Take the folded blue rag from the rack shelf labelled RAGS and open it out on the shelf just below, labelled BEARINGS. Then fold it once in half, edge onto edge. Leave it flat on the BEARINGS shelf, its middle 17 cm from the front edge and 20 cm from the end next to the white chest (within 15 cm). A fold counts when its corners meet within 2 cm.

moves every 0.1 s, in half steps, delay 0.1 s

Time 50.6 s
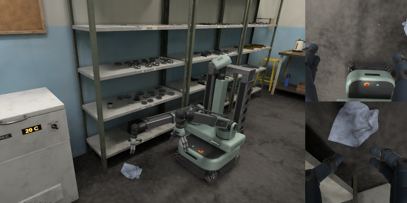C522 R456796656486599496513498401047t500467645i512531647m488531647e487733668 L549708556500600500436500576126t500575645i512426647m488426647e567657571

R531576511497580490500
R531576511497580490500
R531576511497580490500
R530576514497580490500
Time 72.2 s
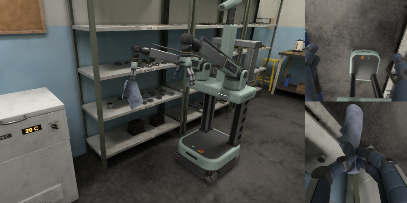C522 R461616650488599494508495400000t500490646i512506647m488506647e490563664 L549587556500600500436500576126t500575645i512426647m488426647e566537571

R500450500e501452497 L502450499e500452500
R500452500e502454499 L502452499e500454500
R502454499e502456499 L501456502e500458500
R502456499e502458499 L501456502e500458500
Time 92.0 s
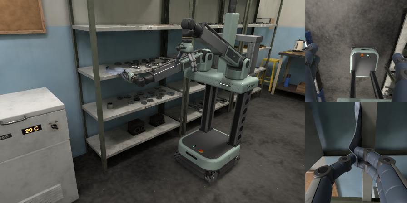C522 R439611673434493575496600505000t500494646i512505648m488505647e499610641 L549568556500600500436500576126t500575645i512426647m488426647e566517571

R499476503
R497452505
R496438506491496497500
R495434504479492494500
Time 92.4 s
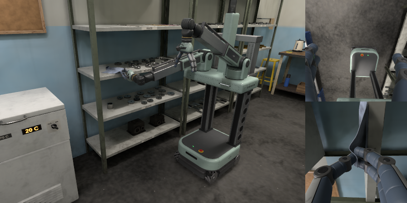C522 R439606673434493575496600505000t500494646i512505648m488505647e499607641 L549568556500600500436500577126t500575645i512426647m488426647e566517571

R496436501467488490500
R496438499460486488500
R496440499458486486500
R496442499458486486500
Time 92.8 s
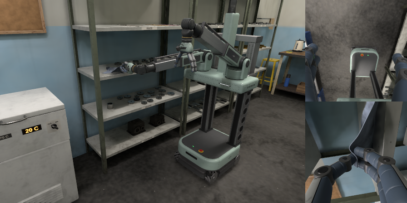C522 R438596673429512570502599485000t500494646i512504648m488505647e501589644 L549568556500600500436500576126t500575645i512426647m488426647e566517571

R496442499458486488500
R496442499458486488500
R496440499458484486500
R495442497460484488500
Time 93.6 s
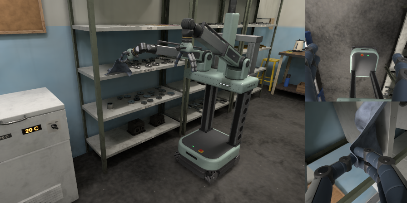C522 R436581672425547547519583448000t500494646i512504648m488504647e503556656 L549568556500600500436500576126t500575645i512426647m488426647e566517571

hold
hold
hold
R501498502
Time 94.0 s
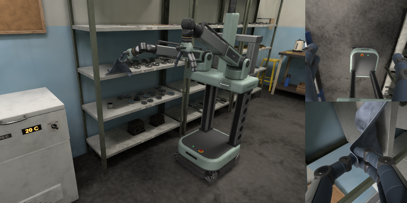C522 R436581673425547547519583448000t500494646i512504648m488504647e503556656 L549568556500600500436500576126t500575645i512426647m488426647e566517571

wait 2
R505484496485496494500
R510470491473494488500
R514456485463492485500
R514456485463492483500
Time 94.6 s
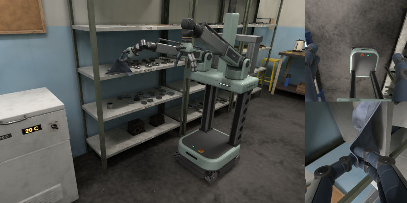C522 R436579672426552542522579443000t500494646i512504648m488504647e503552658 L549568556500600500436500577126t500575645i512426647m488426647e566517571

R513456483463492483500
R515458482463492483500
R517464482461492483500
R518468479462492481500
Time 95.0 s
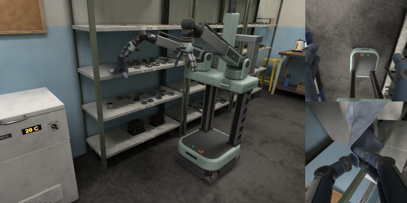C522 R439571668431569523534558426000t500494646i512504648m488504647e503538664 L549568556500600500436500576126t500575645i512426647m488426647e566517571

R520476472465494478500
R524482465468496473500
R531492454471496469500
R534502449474496466500
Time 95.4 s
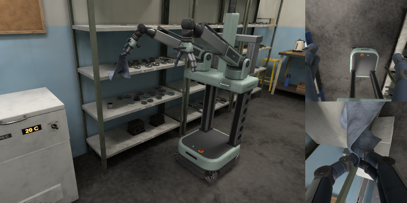C522 R443568662441581505543536417000t500494646i512504648m488504647e501528669 L549568556500600500436500576126t500575645i512426647m488426647e566517571

R532512450476496466500
R526522451476496466500
R512542454479496473500
R496564455483498480500
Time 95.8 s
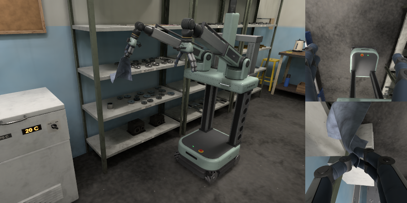C522 R449571653459591491550514415000t500494646i512504648m488504647e496524668 L549568556500600500436500577126t500575645i512426647m488426647e566517571

R477586461490498489500
R463594470
R470568485
R485534494
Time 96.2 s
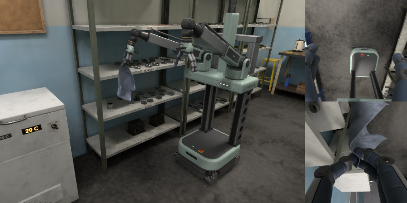C522 R445586646466593485552505415000t500494646i512504648m488504647e489534666 L549568556500600500436500576126t500575645i512426647m488426647e566517571

R497506499
hold
hold
hold
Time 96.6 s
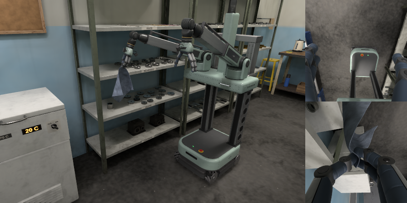C522 R444588646465593485552505415000t500494646i512504648m488504647e487538665 L549568556500600500436500576126t500575645i512426647m488426647e566517571

hold
hold
hold
hold
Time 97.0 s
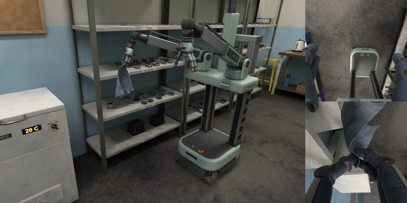C522 R444588646465593485552505415000t500494646i512504648m488504647e487538665 L549568556500600500436500576126t500575645i512426647m488426647e566517571

hold
hold
hold
hold
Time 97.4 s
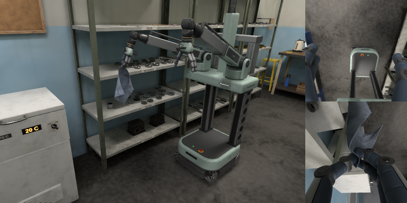C522 R444588646465593485552505415000t500494646i512504648m488504647e487538665 L549568556500600500436500576126t500575645i512426647m488426647e566517571

hold
hold
hold
hold
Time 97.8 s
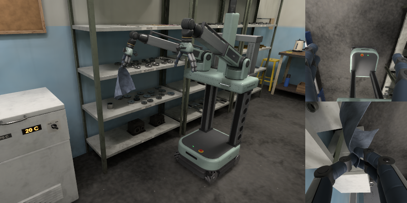C522 R444588646465593485552505415000t500494646i512504648m488504647e487538665 L549568556500600500436500576126t500575645i512426647m488426647e566517571

hold
hold
hold
hold
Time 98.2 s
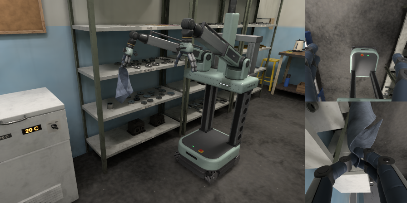C522 R444588646465593485552505415000t500494646i512504648m488504647e487538665 L549568556500600500436500576126t500575645i512426647m488426647e566517571

hold
hold
hold
hold
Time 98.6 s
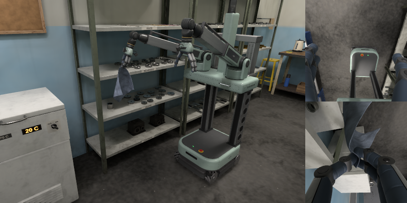C522 R444588646465593485552505415000t500494646i512504648m488504647e487538665 L549568556500600500436500576126t500575645i512426647m488426647e566517571

hold
hold
hold
hold
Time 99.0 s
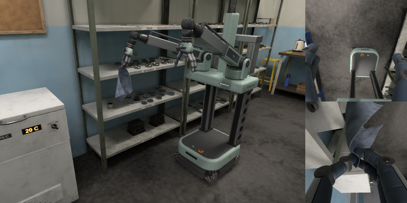C522 R444588646465593485552505415000t500494646i512504648m488504647e487538665 L549568556500600500436500576126t500575645i512426647m488426647e566517571

hold
hold
hold
hold
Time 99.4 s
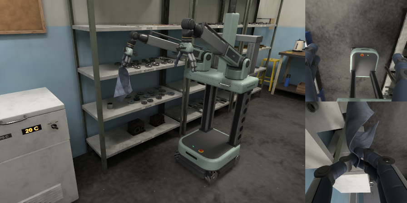C522 R444588646465593485552505415000t500494646i512504648m488504647e487538665 L549568556500600500436500576126t500575645i512426647m488426647e566517571

hold
hold
hold
hold
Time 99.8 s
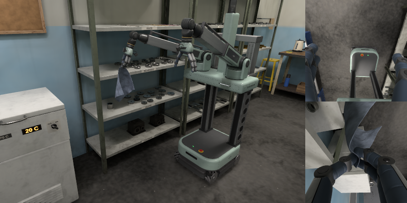C522 R444588646465593485552505415000t500494646i512504648m488504647e487538665 L549568556500600500436500576126t500575645i512426647m488426647e566517571

hold
hold
hold
hold
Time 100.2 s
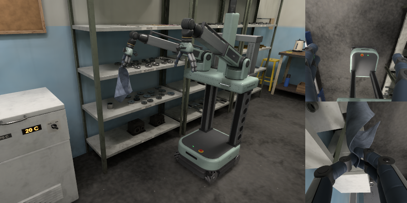C522 R444588646465593485552505415000t500494646i512504648m488504647e487538665 L549568556500600500436500576126t500575645i512426647m488426647e566517571

hold
hold
hold
hold
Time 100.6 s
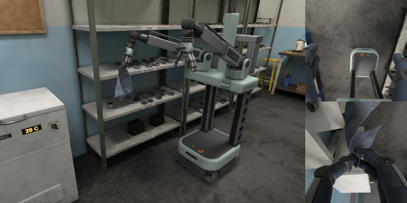C522 R444588646465593485552505415000t500494646i512504648m488504647e487538665 L549568556500600500436500576126t500575645i512426647m488426647e566517571

R506498506494520494500
R512500511490538489500
R517500513489552485500
R517500513488556483500
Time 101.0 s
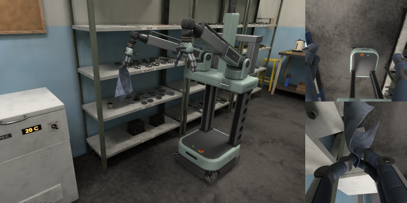C522 R445588647467593486540500408000t500495646i512504648m488504647e487538665 L549568556500600500436500576126t500575645i512426647m488426647e566517571

R516500512488558483500
R514500512486558483500
R514500512486556483500
R513500513486556483500
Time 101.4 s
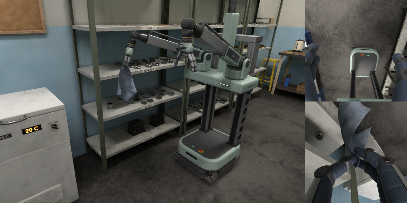C522 R448589649473596489505490401000t500495646i512504648m488504647e487537665 L549568556500600500436500576126t500575645i512426647m488426647e566517571

R512500511487556485500
R509502510487558487500
R509502508488558489500
R507504508487558492500
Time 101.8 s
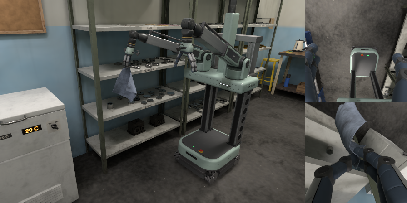C522 R450589651477597490470483406000t500495646i512504648m488504647e486537667 L549568556500600500436500576126t500575645i512426647m488426647e566517571

R506504506487558494500
R504504507488558495500
R501504504488558495500
R499504504485558494500
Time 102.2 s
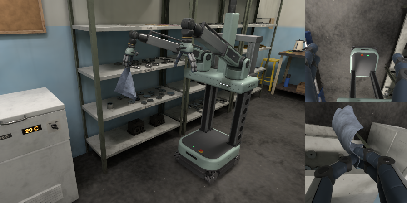C522 R451590652478597490438478424000t500495646i512504648m488504647e486538667 L549568556500600500436500576126t500575645i512426647m488426647e566517571

R499504503485560494500
R499504503485560494500
R498504501488560495500
R496504501488558495500
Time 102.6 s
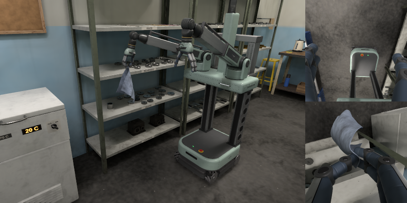C522 R450592653478597490415476453000t500495646i512504648m488504647e486539668 L549568556500600500436500576126t500575645i512426647m488426647e566517571

R496504499487558494500
R496504499485558494500
R494506500485558494500
R491506499486558496500
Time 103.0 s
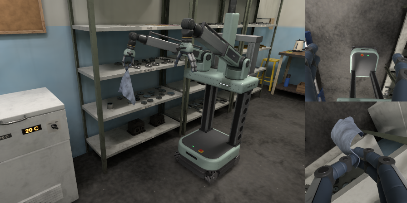C522 R449593653478597490404476488000t500495646i512504648m488504647e485540668 L549568556500600500436500576126t500575645i512426647m488426647e566517571

R491506499485558494500
R489504497486558496500
R487506498484558497500
R484506497481558500500
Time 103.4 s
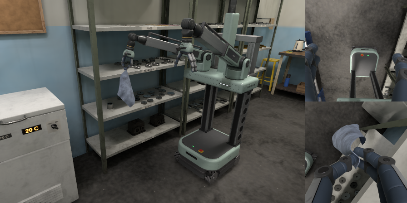C522 R447594652477597490405480525000t500495646i512504648m488504647e484541668 L549568556500600500436500576126t500575645i512426647m488426647e566517571

R484508497480558502500
R484508495480556502500
R482508495480556502500
R480508496478556503500
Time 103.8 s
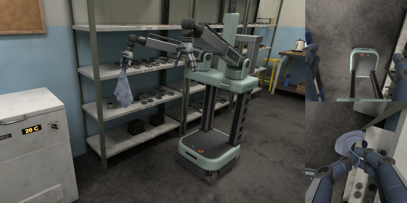C522 R444596651472595487420485558000t500495646i512504648m488504647e484543668 L549568556500600500436500576126t500575645i512426647m488426647e566517571

R480508496478558505500
R482508495480554504500
R488504495486538502500
hold
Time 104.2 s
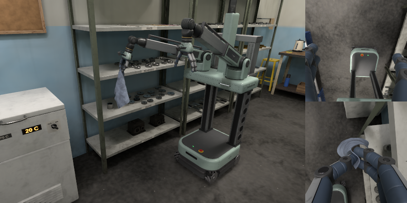C522 R440598651466593486444492583000t500495646i512504648m488504647e484546668 L549568556500600500436500576126t500575645i512426647m488426647e566517571

hold
hold
hold
hold
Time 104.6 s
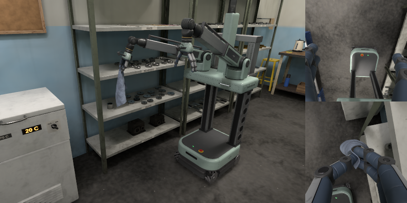C522 R440598650465593486448494585000t500495646i512504648m488504647e484547668 L549568556500600500436500576126t500575645i512426647m488426647e566517571

hold
hold
hold
hold
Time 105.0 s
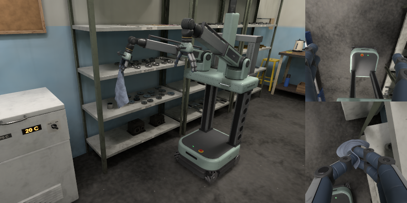C522 R440598650465593486448494585000t500495646i512504648m488504647e484547668 L549568556500600500436500576126t500575645i512426647m488426647e566517571

hold
hold
hold
hold
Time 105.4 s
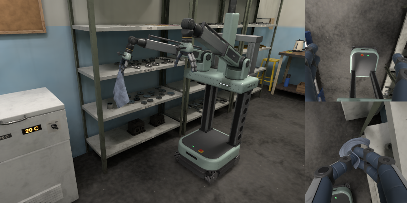C522 R440598650465593486448494585000t500495646i512504648m488504647e484547668 L549568556500600500436500576126t500575645i512426647m488426647e566517571

hold
hold
hold
hold
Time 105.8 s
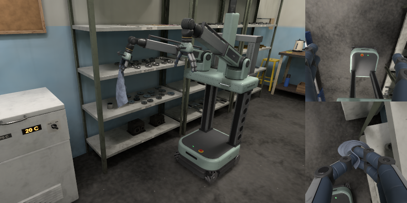C522 R440598650465593486448494585000t500495646i512504648m488504647e484547668 L549568556500600500436500576126t500575645i512426647m488426647e566517571

hold
hold
hold
hold
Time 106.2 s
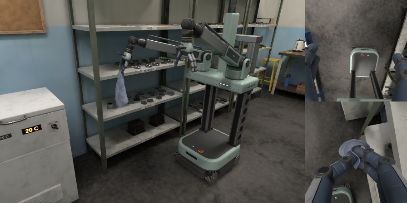C522 R440598650465593486448494585000t500495646i512504648m488504647e484547668 L549568556500600500436500577126t500575645i512426647m488426647e566517571

hold
hold
hold
hold
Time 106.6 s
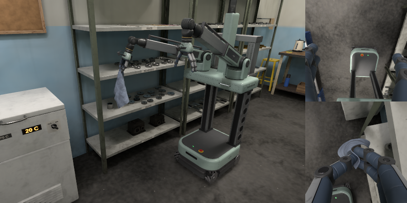C522 R440598650465593486448494585000t500495646i512504648m488504647e484547668 L549568556500600500436500576126t500575645i512426647m488426647e566517571

hold
hold
hold
hold
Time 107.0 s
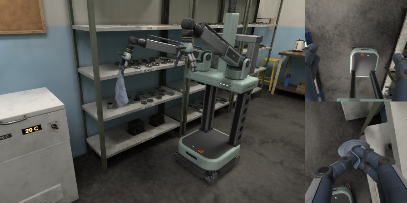C522 R440598650465593486448494585000t500495646i512504648m488504647e484547668 L549568556500600500436500576126t500575645i512426647m488426647e566517571

hold
hold
hold
hold
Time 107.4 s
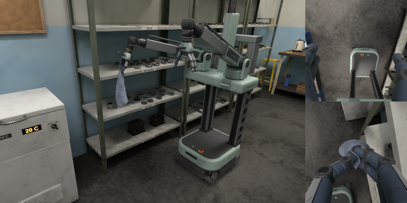C522 R440598650465593486448494585000t500495646i512504648m488504647e484547668 L549568556500600500436500576126t500575645i512426647m488426647e566517571

hold
hold
hold
hold
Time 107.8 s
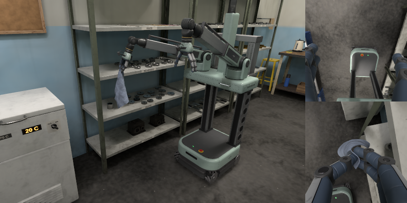C522 R440598650465593486448494585000t500495646i512504648m488504647e484547668 L549568556500600500436500576126t500575645i512426647m488426647e566517571

hold
hold
hold
hold
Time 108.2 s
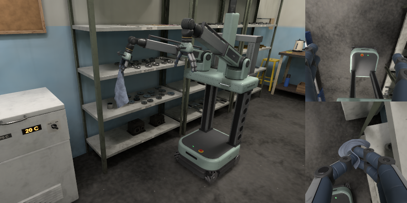C522 R440598650465593486448494585000t500495646i512504648m488504647e484547668 L549568556500600500436500576126t500575645i512426647m488426647e566517571

R498500501505488503500
R496500499510478505500
R494502500513468506500
R494500500513466508500
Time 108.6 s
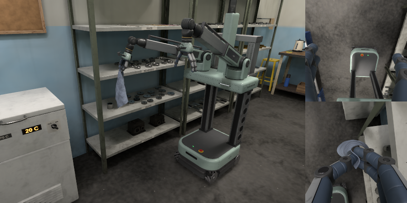C522 R439598650465593486442490581000t500495646i512504648m488504647e484547668 L549568556500600500436500576126t500575645i512426647m488426647e566517571

R494502500513466508500
R494500500513468508500
R494502500513468508500
R494500500513466508500
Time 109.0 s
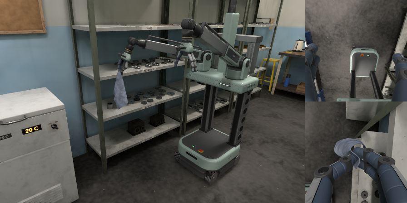C522 R438599650463592486427480566000t500495646i512503648m488504647e483548668 L549568556500600500436500576126t500575645i512426647m488426647e566517571

R494502500513466506500
R494500500513466506500
R494500500511468507500
R494500500511466509500
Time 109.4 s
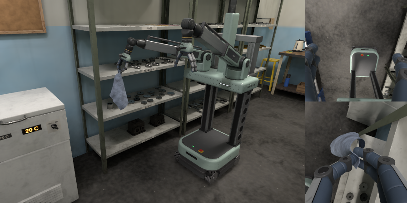C522 R437599650462591486416473547000t500495646i512503648m488504647e483548668 L549568556500600500436500576126t500575645i512426647m488426647e566517571

R494502500513466508500
R494502500513466508500
R494502500513468508500
R494500500513468508500
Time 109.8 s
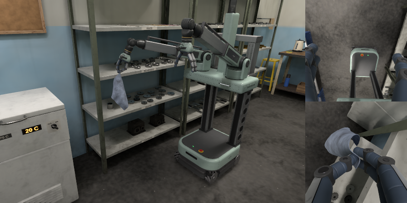C522 R435600650461591485410465527000t500495646i512503648m488504647e482549669 L549568556500600500436500576126t500575645i512426647m488426647e566517571

R494500500513466508500
R493500498513468506500
R496500499508478504500
hold
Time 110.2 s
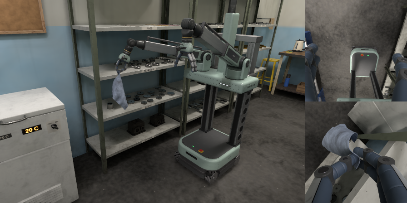C522 R434600650460590484409460506000t500495646i512503648m488504647e482550669 L549568556500600500436500576126t500575645i512426647m488426647e566517571

hold
hold
hold
hold
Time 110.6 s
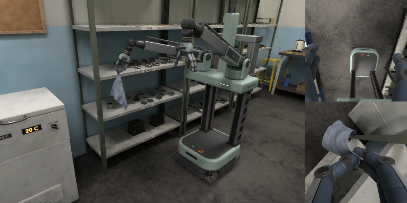C522 R434601650460590484409460503000t500495646i512503648m488504647e481550669 L549568556500600500436500576126t500575645i512426647m488426647e566517571

hold
hold
hold
hold
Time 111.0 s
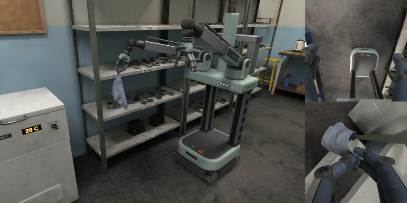C522 R434601650460590484409460504000t500495646i512503648m488504647e481550669 L549568556500600500436500576126t500575645i512426647m488426647e566517571

hold
hold
hold
hold
